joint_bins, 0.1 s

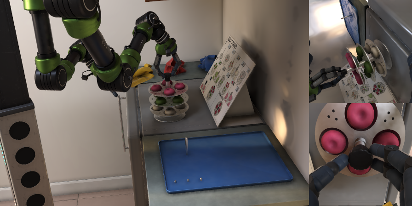R joints -43 27 87 -33 -91 -128, 537 121 1049, -1 -1 -100, -96 28 1, 28, tips 0 -24 145, 12 21 147, -12 20 147. L joints 52 -9 107 34 -106 -136, 345 299 985, 18 -92 -35, 30 39 -87, 126, tips 0 75 145, 12 -74 147, -12 -74 147. Torso joints 747. Base. Camera -230 -1378 1704, 38 82 -42, 89 -45 -7

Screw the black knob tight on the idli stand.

128 128 128 128 128 128 22 128 130 127 128 126 128 128 127 128 128 128 128 128 128 128 255 128 128 128 128 128 128 128 128 128 128 128 128 128
